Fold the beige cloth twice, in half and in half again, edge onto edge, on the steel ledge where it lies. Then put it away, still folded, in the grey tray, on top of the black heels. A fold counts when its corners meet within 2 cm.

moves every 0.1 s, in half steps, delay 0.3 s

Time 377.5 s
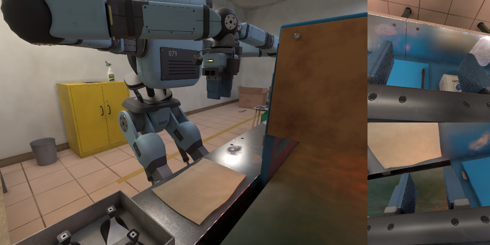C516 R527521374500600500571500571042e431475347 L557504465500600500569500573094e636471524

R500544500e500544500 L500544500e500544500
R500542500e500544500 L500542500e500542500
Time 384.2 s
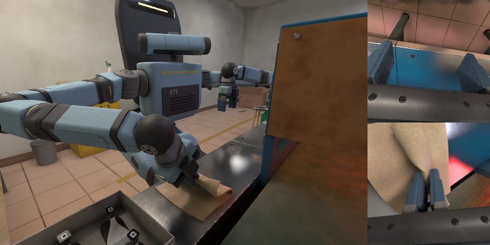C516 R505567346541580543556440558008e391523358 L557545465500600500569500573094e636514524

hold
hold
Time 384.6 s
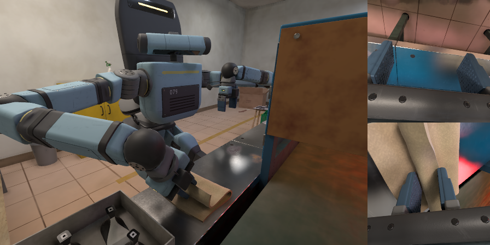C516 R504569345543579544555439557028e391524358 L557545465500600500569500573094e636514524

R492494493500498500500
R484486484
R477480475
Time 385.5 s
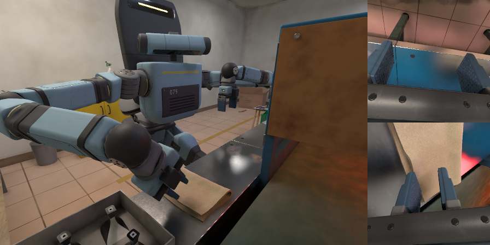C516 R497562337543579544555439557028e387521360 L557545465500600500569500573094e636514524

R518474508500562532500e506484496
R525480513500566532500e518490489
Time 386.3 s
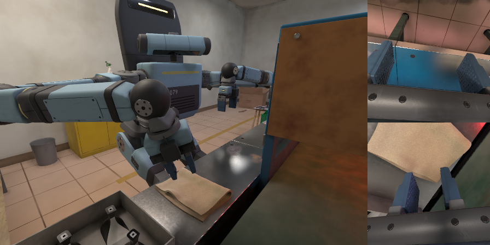C516 R504554340529595512596472490034e394518356 L557545465500600500569500573094e636514524

R515522511499554527500e548494482
R508520507499542521500e538494487
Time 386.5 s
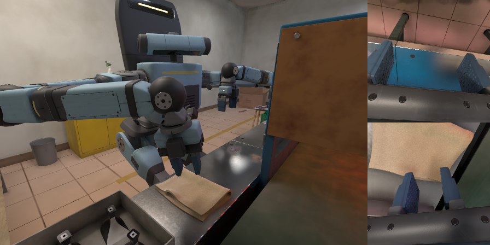C516 R507556342519598505593484466034e401518354 L557545465500600500569500573094e636514524

R503514503500528513500
R499510502500514506500
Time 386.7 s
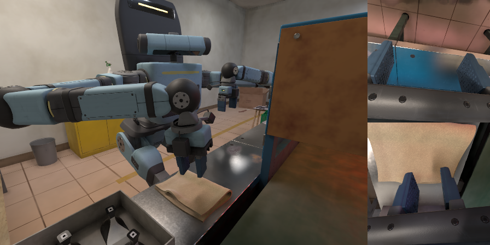C516 R509559344509600502584493446034e406518351 L557545465500600500569500573094e636514524

hold
hold
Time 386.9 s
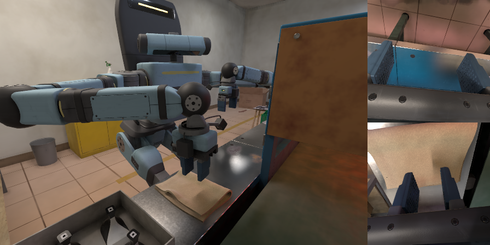C516 R509561344501600501574499433034e409518351 L557546465500600500569500573094e636514524

hold
R513516485
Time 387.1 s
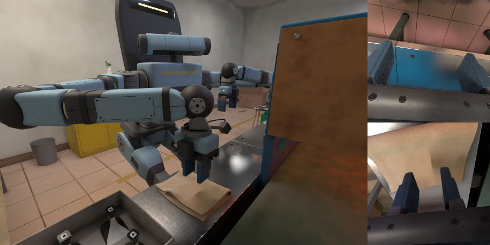C516 R509561344500600500573500432034e409518351 L557545465500600500569500573094e636514524

R529534472
R529542470
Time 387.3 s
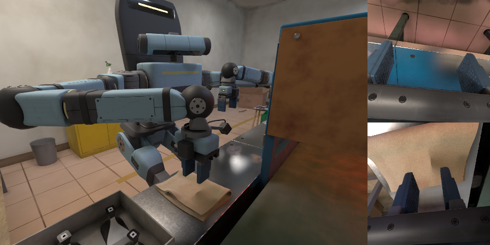C516 R510562344501600500573500432034e409518351 L557545465500600500569500573094e636514524

R522542478
R513532487
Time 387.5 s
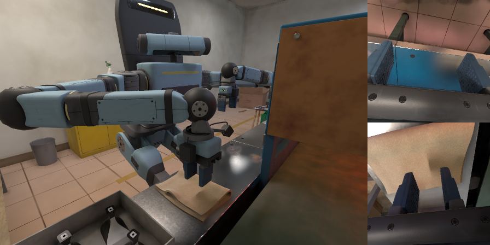C516 R512565341500600500573500432034e413519350 L557545465500600500569500573094e636514524

R506524496
R503516499
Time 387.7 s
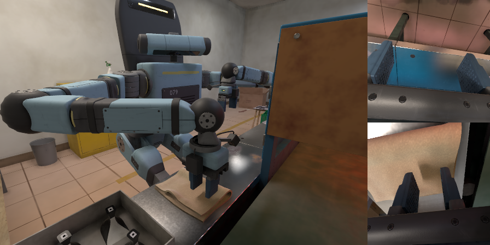C516 R515570339500600501573500432034e415521349 L557545465500600500569500573094e636514524

R500510500
hold
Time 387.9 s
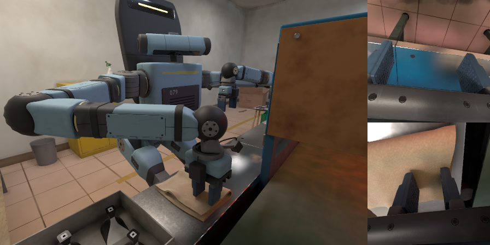C516 R516572338500600501573500432034e416522349 L557545465500600500569500573094e636514524

R500504500500500500492
R497504501
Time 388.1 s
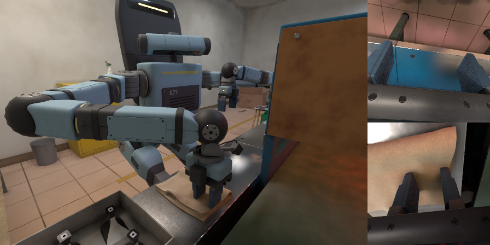C516 R516573338501600500573500432034e416522349 L557545465500600500569500573094e636514524

R497504503500500500490
R497504503499500502490
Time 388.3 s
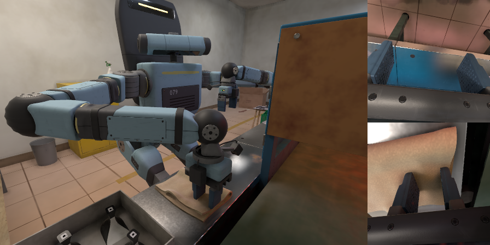C516 R516573338501600500573500432028e416522349 L557545465500600500569500573094e636514524

R494504504499500502490
R494506504502500501493
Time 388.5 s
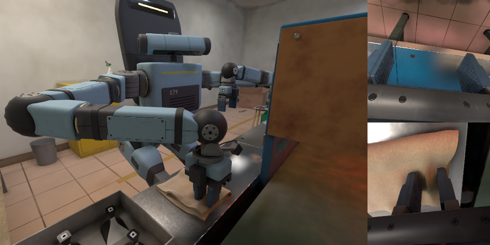C516 R516573338501600500573500432024e416522349 L557545465500600500569500573094e636514524

R494506504502500501493
R494504504500500500494
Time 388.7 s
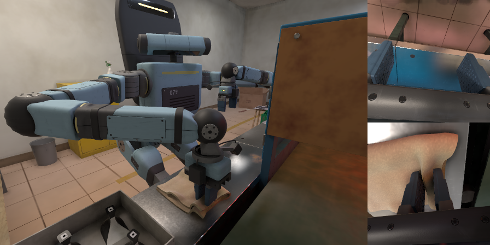C516 R515573339500600499573500432015e416522349 L557545465500600500569500573094e636514524

R494504504500500500495
hold
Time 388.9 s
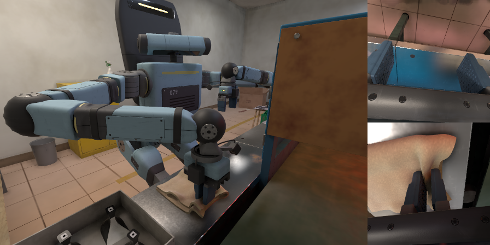C516 R515573339500600500573500432010e415522349 L557545465500600500569500573094e636514524

hold
hold
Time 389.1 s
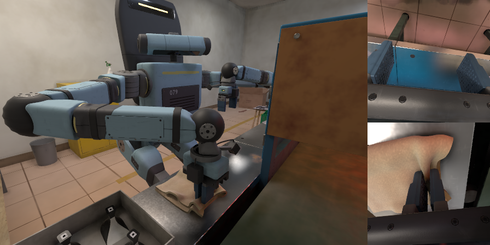C516 R514573339500600500573500432008e415522350 L557545465500600500569500573094e636514524

R497484503494500494500
R492464506487500487500
R488456511481500481500
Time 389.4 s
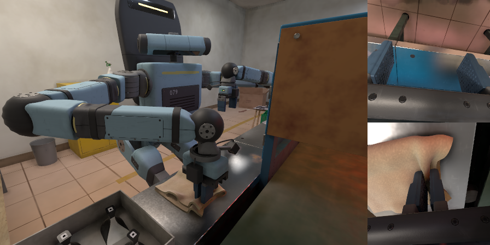C516 R514573340500600500573500432008e414522350 L557545465500600500569500573094e636514524

R485460514477500475500
R482468517475502473500
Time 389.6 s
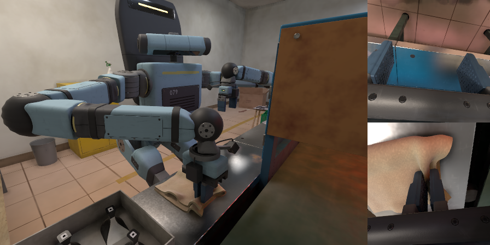C516 R513569340505600495573493432008e411521350 L557546465500600500569500573094e636514524

R478476520475500473500
R478484522475500473500
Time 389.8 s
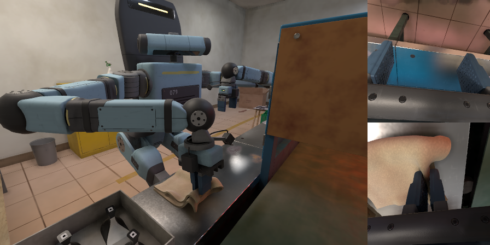C516 R512565342514598486572480433008e405520352 L557545465500600500569500573094e636514524

R475492523475500473500
R472500527477500475500
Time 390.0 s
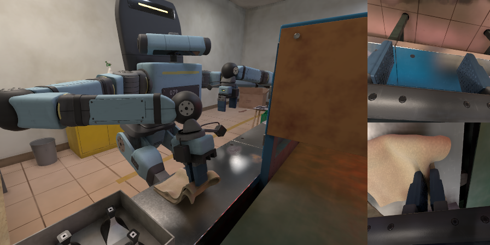C516 R510562343522595479569470434008e398519355 L557545465500600500569500573094e636514524

R470508526477500475500
R473516525479500476500
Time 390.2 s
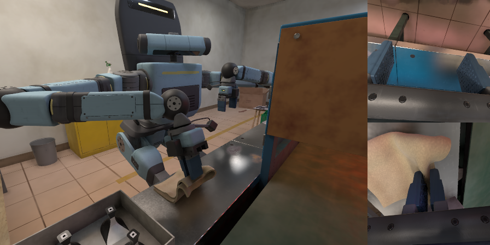C516 R507561346532590470565456438008e391519358 L557545465500600500569500573094e636514524

R475522523482500479500
R478524522486500485500
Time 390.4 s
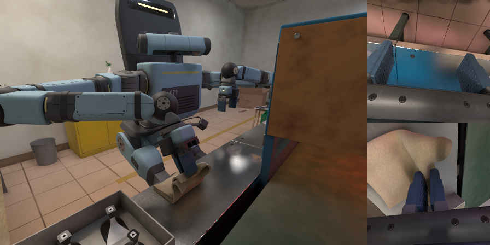C516 R504561349540584462561445443009e384518361 L557545465500600500569500573094e636514524

R481524519492500491500
R490516509497500497500
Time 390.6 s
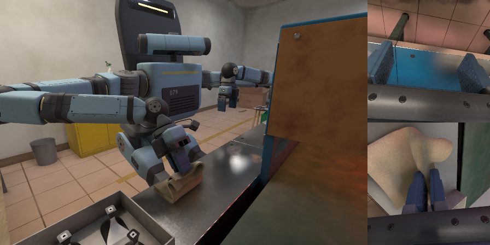C516 R501564352548575454554434448009e379518365 L557545465500600500569500573094e636514524

hold
hold
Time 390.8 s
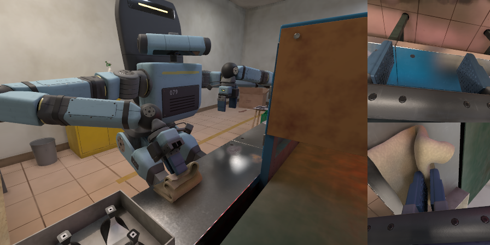C516 R499566354551572452552430450009e376518367 L557545465500600500569500573094e636514524

hold
R500500500498500499520
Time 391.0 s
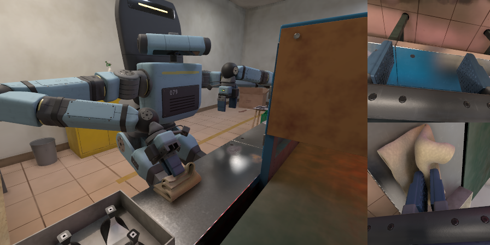C516 R498567355551571452551430451009e376518367 L557545465500600500569500573094e636514524

R501502498
hold
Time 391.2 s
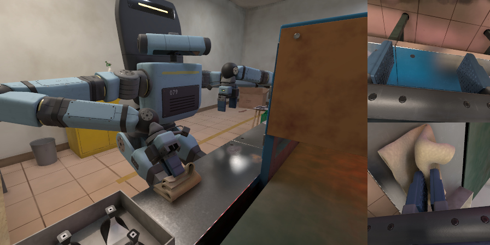C516 R498567355551571452551430451009e376518367 L557545465500600500569500573094e636514524

R497500501
R489494509
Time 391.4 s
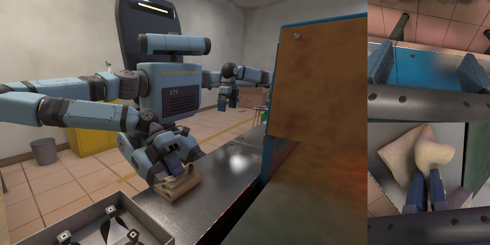C516 R498567354551571451551429452028e376518367 L557545465500600500569500573094e636514524

R481488519
R475488525
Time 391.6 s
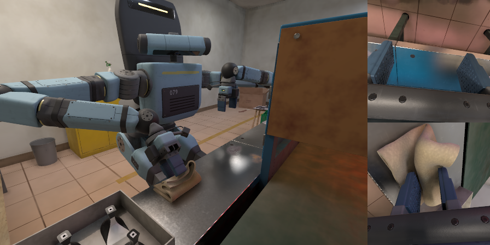C516 R498567355551571451551429451029e376518367 L557545465500600500569500573094e636514524

R472490527
R471490524
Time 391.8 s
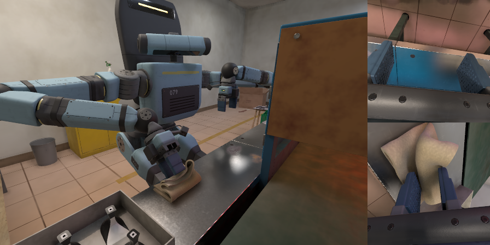C516 R496566357551571451551429452029e374517368 L557545465500600500569500573094e636514524

R472488520500500500509
R480488508
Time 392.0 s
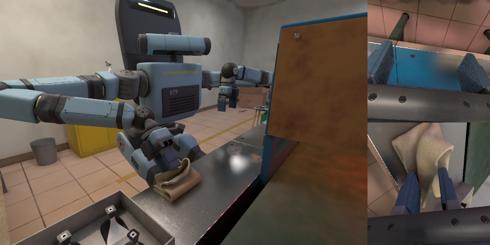C516 R493565360551571451551429451029e371516371 L557545465500600500569500573094e636514524

R490490499500500500540
R495504496500500500538
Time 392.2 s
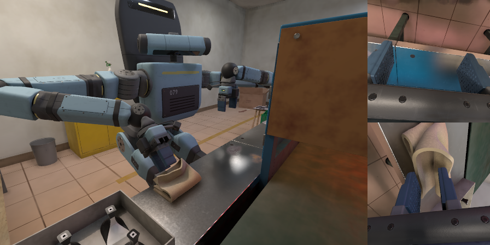C516 R489564362551570451551429452034e368514373 L557545465500600500569500573094e636514524

R498520499500500500536
R503532503
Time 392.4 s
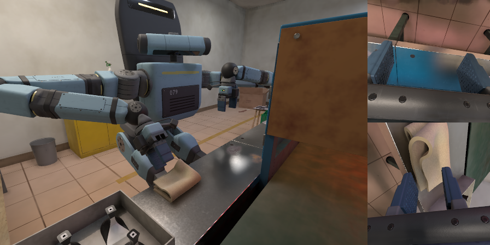C516 R488562362551570451551429452058e366513375 L557545465500600500569500573094e636514524

R504532506
R503520505
